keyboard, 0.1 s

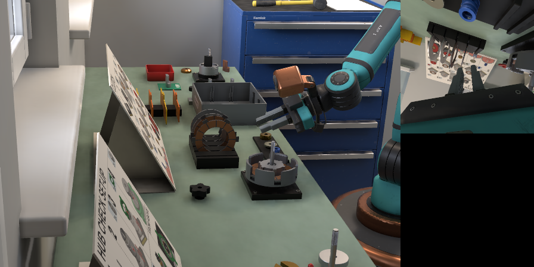R 179 568 1636, -90 43 -6, 28 47 -84, 18. Base. Camera 676, 1 34 94, 100 -3 0

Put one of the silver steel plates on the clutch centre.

> a10 f1 w16 k5 e2 l1
